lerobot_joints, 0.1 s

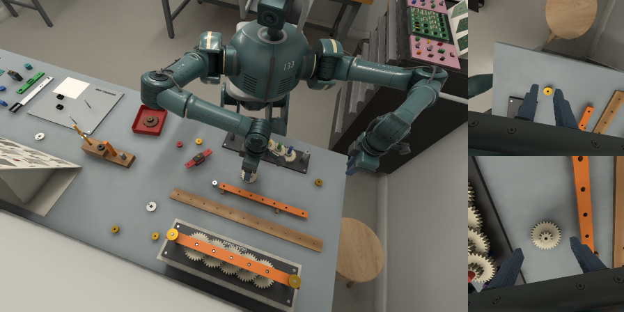R joints 111 24 -104 102 -72 81 3, 422 -53 66, 0 0 -100, 95 -31 0, 77. L joints 119 54 -104 102 -71 96 -61, 442 263 134, 0 0 -100, 95 -31 0, 26. Torso joints 256. Base. Camera 795 -144 785, -50 4 -86, -2 100 5
{"right_j1.pos": 111.5, "right_j2.pos": 23.6, "right_j3.pos": -104.1, "right_j4.pos": 101.9, "right_j5.pos": -71.7, "right_j6.pos": 81.1, "right_j7.pos": 2.7, "right_grip.pos": 70, "left_j1.pos": 119.3, "left_j2.pos": 53.9, "left_j3.pos": -104.3, "left_j4.pos": 102.2, "left_j5.pos": -71.3, "left_j6.pos": 96.0, "left_j7.pos": -60.9, "left_grip.pos": 23, "t1.pos": 256.0, "forward.pos": 0.0, "left.pos": 0.0, "turn_left.pos": 0.0}

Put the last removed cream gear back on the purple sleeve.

{"right_j1.pos": 109.1, "right_j2.pos": 23.4, "right_j3.pos": -105.6, "right_j4.pos": 102.4, "right_j5.pos": -74.3, "right_j6.pos": 78.9, "right_j7.pos": 3.3, "right_grip.pos": 70, "left_j1.pos": 119.4, "left_j2.pos": 53.9, "left_j3.pos": -104.3, "left_j4.pos": 102.2, "left_j5.pos": -71.3, "left_j6.pos": 96.0, "left_j7.pos": -60.9, "left_grip.pos": 23, "t1.pos": 256.0, "forward.pos": 0.0, "left.pos": 0.0, "turn_left.pos": 0.0}
